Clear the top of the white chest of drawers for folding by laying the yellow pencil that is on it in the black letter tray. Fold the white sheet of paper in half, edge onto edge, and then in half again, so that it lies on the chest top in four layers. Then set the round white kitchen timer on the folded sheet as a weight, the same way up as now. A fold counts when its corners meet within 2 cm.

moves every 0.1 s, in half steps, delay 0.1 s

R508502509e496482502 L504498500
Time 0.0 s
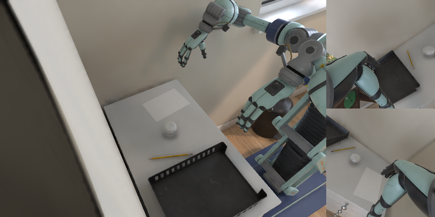C547 R523651461500600501409500458096t515488623i521606624m504606625r487607622e594635533 L558633358500600500590500543096t515512623i521394624m504394625r487393622e621614303

Rm500498500e502474504
R513502516501500502500i498500500m500481499r500489501e502488504
Ri496500500m500456485r500458494e489530494
Ri495500500m502445462r502437467
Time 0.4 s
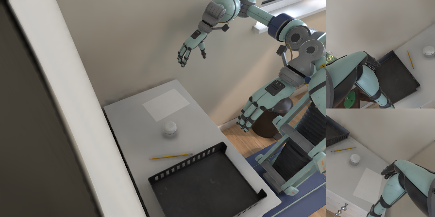C547 R523651460500600501409501458092t515488623i519606624m504584623r487590622e597626534 L558633358500600500590500543096t515512623i521394624m504394625r487393622e621614303

R509504516m502459456r503449447
Ri498500500m502482469r502478457
Rr501496479
Rm500499494r500499493
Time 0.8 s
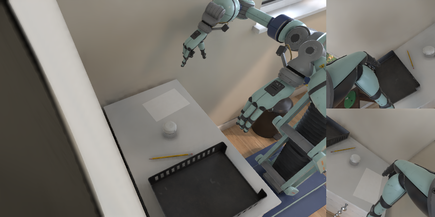C547 R522651460500600501409500458071t515488623i516605624m506543579r490540571e596628534 L558633358500600500590500543096t515512623i521394624m504394625r487393622e621614303

R513544514508498494500i499500500m500500495r500500495e456604469 L503498503
R509512507498498501500t500502501i500498501e448622460
R498496486493492505500t500507502i500493502m500500497r500501498e456574465
R486510458498482505500t500501500i500499500m501500500e444554450
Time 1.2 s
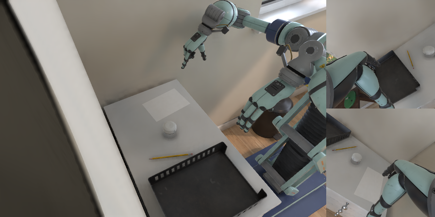C547 R522653458500600500411500455068t515490624i515603625m506543574r490540566e591640530 L558633358500600500590500543096t515512623i521394624m504394625r487393622e621614303

R481528432501472506500t500503501i500498501m500500501
R476536415500468504500t500504500i500496500m500500501
R472538410502468504500t500506501i500494501
R471538408502466506500t500507500i500494500 L501500502
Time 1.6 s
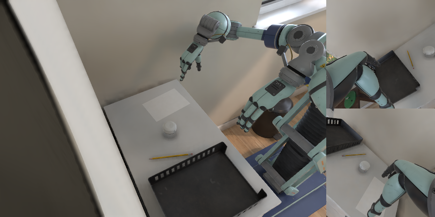C547 R516660441497600501423498436059t515496625i515597626m506543574r490540566e578653516 L558633358500600500590500543096t515512623i521394624m504394625r487393622e621614303

R475536408502466506500t500504500i500495500
R478534409502468504500t500505500i500496500
R477534412500468504500i500495498
R474536411501466506500t500504498i500495496
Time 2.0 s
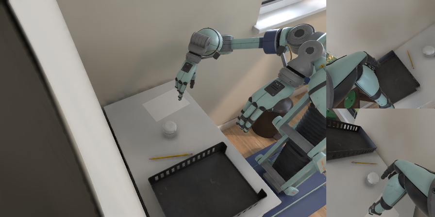C547 R509669420494600502443498418051t515501625i515591625m506543574r490540566e568661499 L558633358500600500590500543096t515512623i521394624m504394625r487393622e621614303

R472538412501466506500t500507492i500495493
R470538411502468504500t500510486i500494490
R471534412500468504500t500510485
R473536413501468506500t500507490i500495490
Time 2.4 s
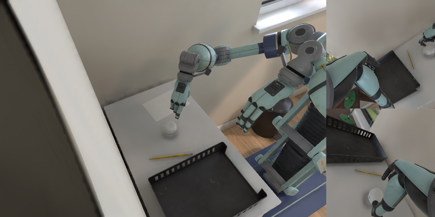C547 R502677400491600501466498406035t516513612i515582615m506543574r490540566e561664480 L558633358500600500590500543096t515512623i521394624m504394625r487393622e621614303

R475540417501468506500t500505495i500496493
R478544424502470504500t501503498i501493495
R481546432502472504500t501503499
R482548438500472504500t501505499i501493500
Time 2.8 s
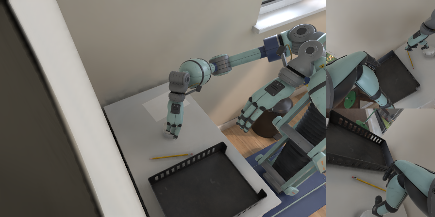C547 R496687382488599500489499401026t516518607i516575608m506543574r490540566e558663462 L558633358500600500590500543096t515512623i521394624m504394625r487393622e621614303

R483548442500474504500
R487540451500478504500i500495500
R495528463500484504500t500502500i500495500
R501514482501490502500
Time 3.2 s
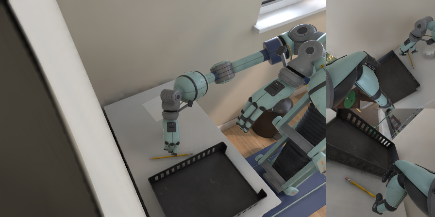C547 R492696371486599498506499400019t517523606i517569608m506543574r490540566e558660447 L558633358500600500590500543096t515512623i521394624m504394625r487393622e621614303

R503502497t500501500
Rt500503500i500499500
R506498504t501504500
Rt501502499i501496498m500500499r500500499
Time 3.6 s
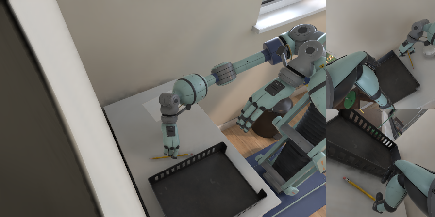C547 R491697370486599498508499400015t517525607i517567608m506543574r490540566e558659445 L558633358500600500590500543096t515512623i521394624m504394625r487393622e621614303

Rt500505498i501493497m500500497r500500497
Rt500499500i500501500m500501500r500500501
R506494504t500500501m500500501
Ri499504502r500500502
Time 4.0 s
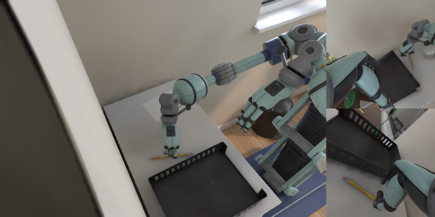C547 R491697370486599498508499400013t517527606i517566607m506544574r490540566e558659445 L558633358500600500590500543096t515512623i521394624m504394625r487393622e621614303

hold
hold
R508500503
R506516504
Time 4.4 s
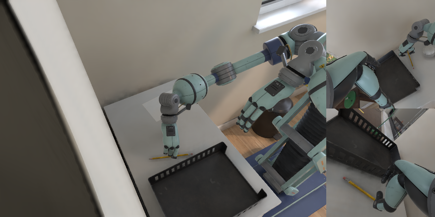C547 R491698370486599498508499400013t517527607i517567608m506543574r490540566e558660446 L558633358500600500590500543096t515512623i521394624m504394625r487393622e621614303

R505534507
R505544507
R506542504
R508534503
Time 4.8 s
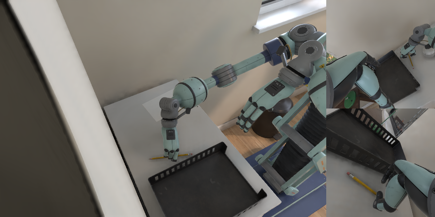C547 R491706370486599498508499400013t517527607i517567608m506543574r490540566e559663445 L558633358500600500590500543096t515512623i521394624m504394625r487393622e621614303

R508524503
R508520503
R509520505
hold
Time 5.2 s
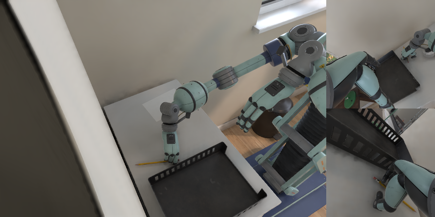C547 R491711370485599497508499400012t517527607i518566606m506543574r490540566e560664444 L558633358500600500590500543096t515512623i521394624m504394625r487393622e621614303

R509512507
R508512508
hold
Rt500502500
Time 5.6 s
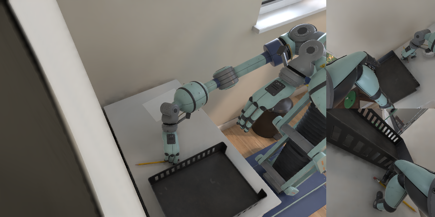C547 R491711370485599497508498400012t517527607i518565606m506543574r490540566e560664444 L558633358500600500590500543096t515512623i521394624m504394625r487393622e621614303

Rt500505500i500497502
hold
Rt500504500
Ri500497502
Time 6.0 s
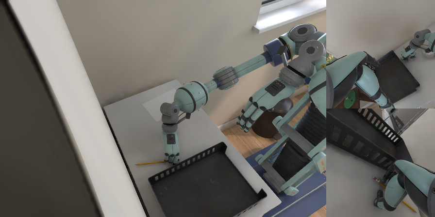C547 R491711370485599497508498400006t517532607i518563606m506543574r490540566e560664443 L558633358500600500590500543096t515512623i521394624m504394625r487393622e621614303

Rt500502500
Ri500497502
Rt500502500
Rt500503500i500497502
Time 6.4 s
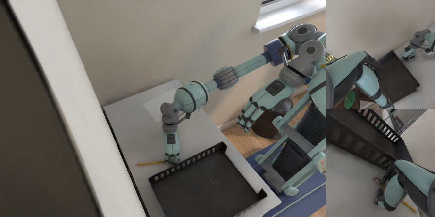C547 R491711370485599497508498400002t517535607i518560606m506543574r490540566e560664443 L558633358500600500590500543096t515512623i521394624m504394625r487393622e621614303

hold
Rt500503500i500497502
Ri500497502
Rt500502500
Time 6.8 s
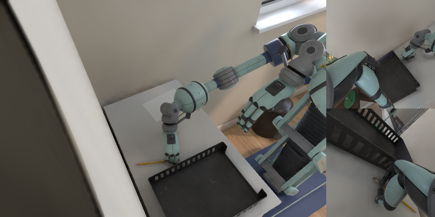C547 R491711370485599497508498400000t517538607i519555605m506543574r490540566e560664444 L558633358500600500590500543096t515512623i521394624m504394625r487393622e621614303

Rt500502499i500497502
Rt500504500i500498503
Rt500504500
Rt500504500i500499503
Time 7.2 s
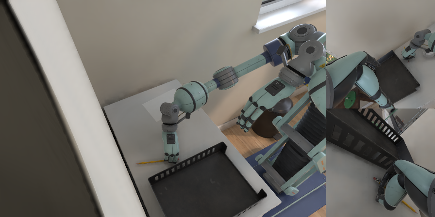C547 R491711370485599497508498400000t517539607i519551606m506543574r490540566e560664444 L558633358500600500590500543096t515512623i521394624m504394625r487393622e621614303

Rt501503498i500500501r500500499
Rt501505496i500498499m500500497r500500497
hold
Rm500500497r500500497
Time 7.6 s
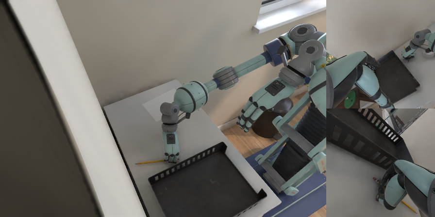C547 R491711370485599497508498400000t518540607i519551606m506543572r490540564e560664444 L558633358500600500590500543096t515512623i521394624m504394625r487393622e621614303

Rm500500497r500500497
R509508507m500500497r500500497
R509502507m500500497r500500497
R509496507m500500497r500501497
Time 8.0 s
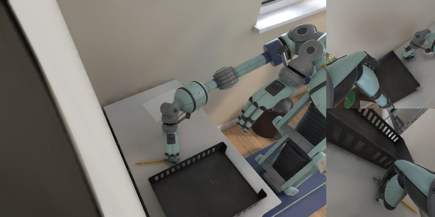C547 R491711370486599498508499400000t518540606i519551606m506543568r490540560e560665444 L558633358500600500590500543096t515512623i521394624m504394625r487393622e621614303

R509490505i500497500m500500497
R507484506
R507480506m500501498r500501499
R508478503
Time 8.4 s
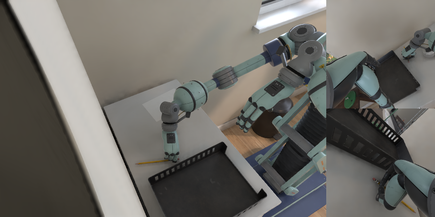C547 R491709371486599498508499400000t518540606i519551607m507544565r490542558e560664445 L558633358500600500590500543096t515512623i521394624m504394625r487393622e621614303

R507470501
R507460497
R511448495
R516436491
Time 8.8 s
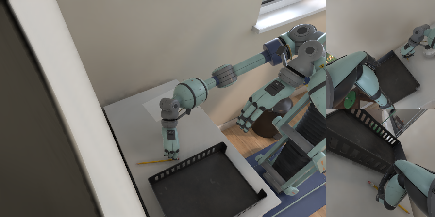C547 R491701370486599498508499400000t518540606i519551607m507545565r490542557e559662445 L558633358500600500590500543096t515512623i521394624m504394625r487393622e621614303

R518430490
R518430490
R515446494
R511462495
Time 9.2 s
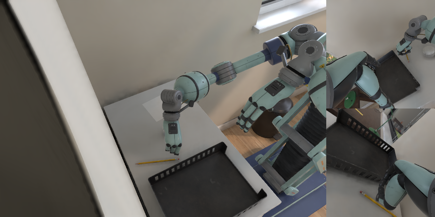C547 R494688367485599498508499400000t518540606i519551607m507545564r490542557e557657445 L558633358500600500590500543096t515512623i521394624m504394625r487393622e621614303

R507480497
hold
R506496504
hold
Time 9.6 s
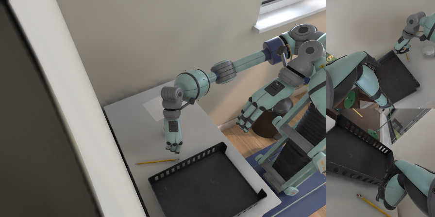C547 R494685366486599498508499400000t518540606i519551607m507545564r490542557e557656444 L558633358500600500590500543096t515512623i521394624m504394625r487393622e621614303

hold
R492512501498500510500
R476528500497500519500t500503499i500499500m500500502r500500502
R464540498498500525500t500498500i499504501m500501504r500499505
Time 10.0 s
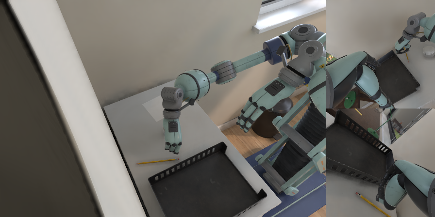C547 R491688366479598497508499400000t517540606i519551607m507545565r490542558e557657444 L558633358500600500590500543096t515512623i521394624m504394625r487393622e621614303

R457546497497502528500t500499500m500499505r500499505
R456550499498502529500t500496500i499506501r500499506
R460552502498500529500t500499500i500502500m500500502r500499504
R473550503498500520500t500496500i499504500m500500502r500499503
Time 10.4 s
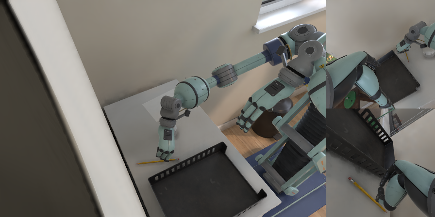C547 R479699365459591496508499400000t517537607i518557608m507544570r490541565e559661443 L558633358500600500590500543096t515512623i521394624m504394625r487393622e621614303

R486544502t500493501i499506500m500500502
R497536503t500490500i499509500m500500502
R507528506t500492501i499507500m500500502
R511524506t500496500m500500502
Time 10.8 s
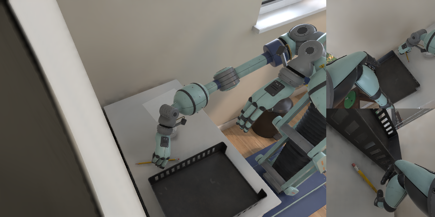C547 R476709365456590496508499400011t517529607i517565608m507544572r490540566e560662439 L558633358500600500590500543096t515512623i521394624m504394625r487393622e621614303

R511518506m500500502
R511508506t500500499
hold
hold
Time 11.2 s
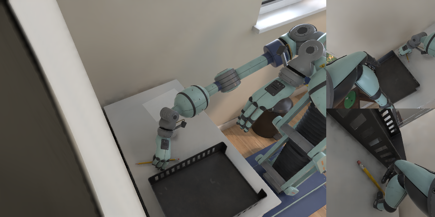C547 R475711365456590496508499400012t517528606i517566607m507544574r490540566e561663438 L558633358500600500590500543096t515512623i521394624m504394625r487393622e621614303

Rt500502500i500499500
Rt500505500i500496500
hold
Ri501496500
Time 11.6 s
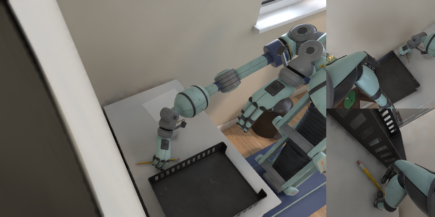C547 R476711365456590496508499400007t517531606i518563607m507544574r490540566e561663438 L558633358500600500590500543096t515512623i521394624m504394625r487393622e621614303

Ri501496501
Rt500501500i500496501
Rt501502500i500496501
R511500510t500503500i500496500
Rt500503500i500496500
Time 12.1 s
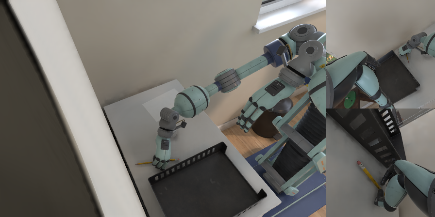C547 R476711365456590496508499400002t517534606i518559607m507544574r490540566e561663437 L558633358500600500590500543096t515512623i521394624m504394625r487393622e621614303

Rt500503500i500496500
Ri500496501
Rt500502500i500496501
Rt501499500i500500501
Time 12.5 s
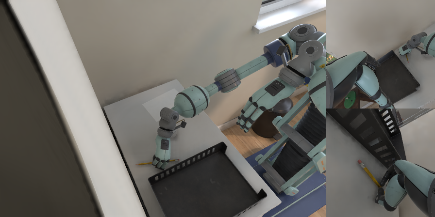C547 R476711365456590495508499400000t517536606i519555607m507544574r490540566e561663437 L558633358500600500590500543096t515512623i521394624m504394625r487393622e621614303

Rt501501498i501499498m500500499r500500498
R511500510t501502498i501498498m500500497r500500497
R511492510t500504499i500496499
R512486508m500500497r500500497
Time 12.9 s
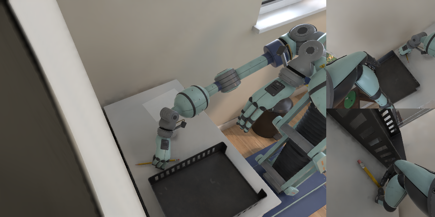C547 R475711365456590496508499400000t518536606i519555607m507544572r490540564e561663438 L558633358500600500590500543096t515512623i521394624m504394625r487393622e621614303

R511480506t500503499i500497499m500500497r500500497
R509476507t500502499i500498499m500500497
R509476507m500500497r500501498
R511476506
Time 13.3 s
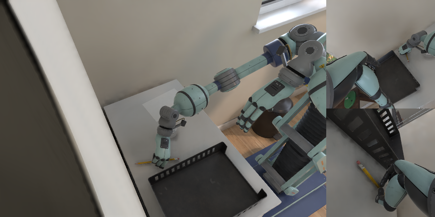C547 R475708365456590496508499400000t517537606i519554608m507544568r490540561e560662439 L558633358500600500590500543096t515512623i521394624m504394625r487393622e621614303

R512472503m499500500r500501500
R516462502t500501500i500499500e495472485
R519444498e495468489
R518430496t500502499i500498499m500500499r500500499e495464485
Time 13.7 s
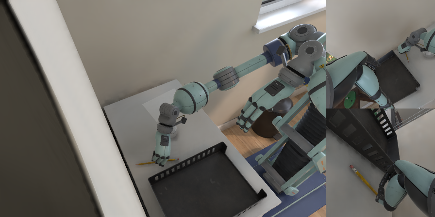C547 R477700365456590496508499400000t517539605i519552607m506544568r490541560e559660442 L558633358500600500590500543096t515512623i521394624m504394625r487393622e621614303

R521428493t500503499i500498499
R520434496i501497499m500500498r500501498
R516446497
R514462496t501502499m500501498
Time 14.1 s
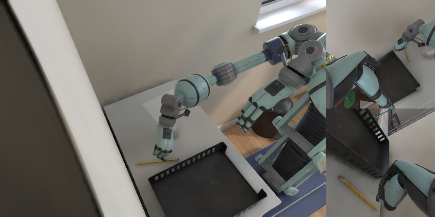C547 R480687363456590496508499400000t517540605i520551607m506544566r490542558e557656443 L558633358500600500590500543096t515512623i521394624m504394625r487393622e621614303

R511480500t501503499i500497499r500500499
hold
R506498504
hold
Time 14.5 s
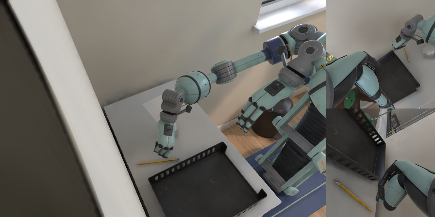C547 R480685362456590496508499400000t518540606i519551607m506545565r490542558e557656443 L558633358500600500590500543096t515512623i521394624m504394625r487393622e621614303

R505500502
R502514504t500502499i500499499m500500502r500500502
R500534504t500501500i500502500m500498504r500499505
R497550508t500496501i499507501m500499508r500499505
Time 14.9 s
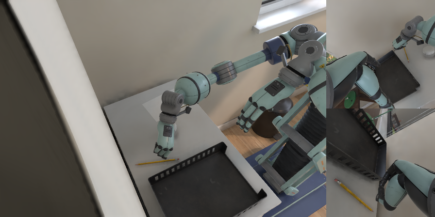C547 R479689362456590496508499400000t517540606i519552607m506544566r490542560e557657442 L558633358500600500590500543096t515512623i521394624m504394625r487393622e621614303

R496560511t500499501i499503501m500500504r500499506
R497562512499498498500t500496500i499505500m500500502
R497558512t500499500i500501500m500500502r500499503
R502544510t500495500i500505499m500499503
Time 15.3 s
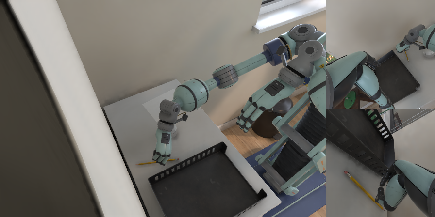C547 R476704364457590495509499400000t517536606i518558608m506543572r490540566e559660439 L558633358500600500590500543096t515512623i521394624m504394625r487393622e621614303

R508530508500500500500t500493501i499507500m500500502
R509520507t500493502i499507500m500500502
R511516506t500495500
R511516506t500498499
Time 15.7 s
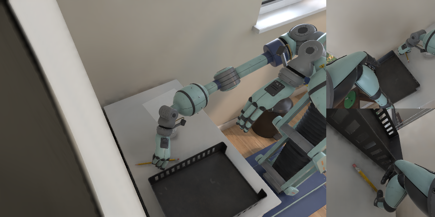C547 R476709364458590495509499400009t517529607i518565608m506543574r490540566e560661437 L558633358500600500590500543096t515512623i521394624m504394625r487393622e621614303

R514514507
R514506507
R515500509500500500500
hold
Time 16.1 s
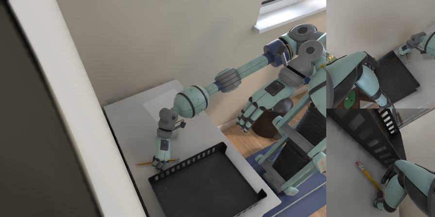C547 R476711364457590495509499400010t517529606i518565607m506543574r490540566e561661435 L558633358500600500590500543096t515512623i521394624m504394625r487393622e621614303

hold
Rt500501501i500499501
Rt500505501i500496501
hold
Ri501495500
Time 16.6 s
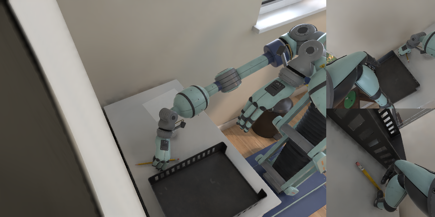C547 R476711364458590495509499400005t517532607i518562608m506543574r490540566e561661435 L558633358500600500590500543096t515512623i521394624m504394625r487393622e621614303

Ri501495500
Rt501502500i501495500
Ri500496501
Rt500502500i500496501
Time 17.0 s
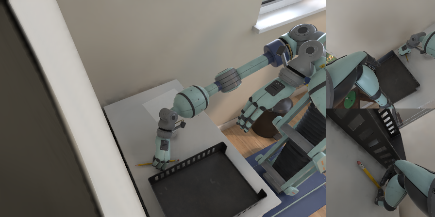C547 R476711364458590495509499400000t517535606i519557607m506543574r490540566e561661435 L558633358500600500590500543096t515512623i521394624m504394625r487393622e621614303

Rt500503500i500496501
Ri500495500
Rt500503500
Rt500500499i500499499
Rt501503497i501496497m500500498r500501498
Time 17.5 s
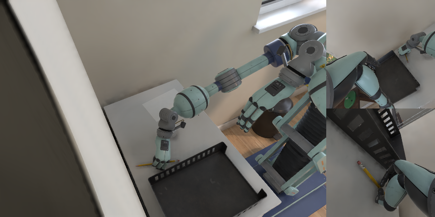C547 R476711363458590495509499400000t517536607i519554608m506543574r490540566e561661435 L558633358500600500590500543096t515512623i521394624m504394625r487393622e621614303

Rt501506496i501494496m500500497r500500497
R516498511m500500497r500500497
R515492513i501494498m500500497r500500497
R514484511t501505498i501495498m500500497r500500497
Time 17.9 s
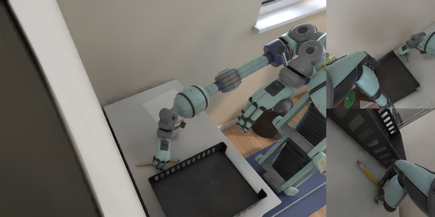C547 R476711364458590495509499400000t517536606i519554607m507543572r490540563e560661436 L558633358500600500590500543096t515512623i521394624m504394625r487393622e621614303

R513478510t501504498i501496498m500500497r500500497
R514474507t500502499i500499499m500500497r500500497
R513468505t500501499m500500497r500501498
R512460503m500501498
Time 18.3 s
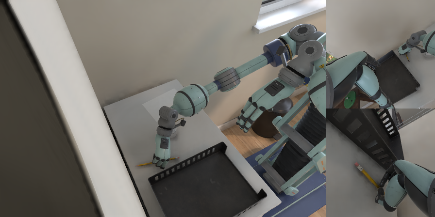C547 R476708364458591495509499400000t517537606i519553607m507543568r490540559e560661438 L558633358500600500590500543096t515512623i521394624m504394625r487393622e621614303

R511458504t500502499i500498499m500501500r500501501
R509464507i500498500m500500501
R509476507
hold
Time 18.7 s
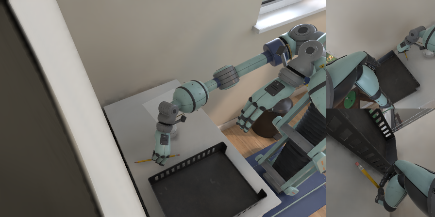C547 R476701364458590495509499400000t517537606i519553608m507544567r490542560e559659439 L558633358500600500590500543096t515512623i521394624m504394625r487393622e621614303

Ri500498499m500500501
Rt500502500
Ri500498499m500501500
Rt500503499i500497499m500501498r500500499
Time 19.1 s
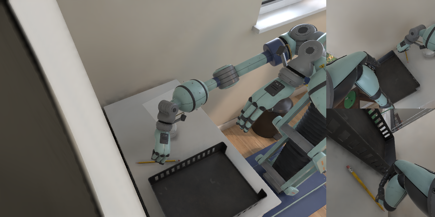C547 R476701364458590495509499400000t517539605i519551607m507544568r490542560e559659439 L558633358500600500590500543096t515512623i521394624m504394625r487393622e621614303

Rt501503499r500501498
R513494505t501504498i501496498m500500497
Rr500501498
Rm500500498r500501498
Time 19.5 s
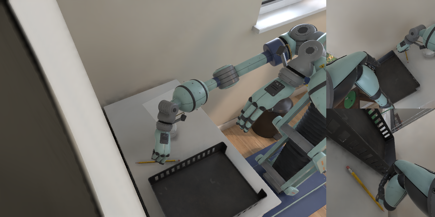C547 R477700364458590495509499400000t518539605i519551607m507544565r490543558e559659440 L558633358500600500590500543096t515512623i521394624m504394625r487393622e621614303

Rm500501498
R509496505
R517500504499502494500t500503499i500497498m499500500r500499500
R532506503501506482500t500501500i500502500m500499505r500498504
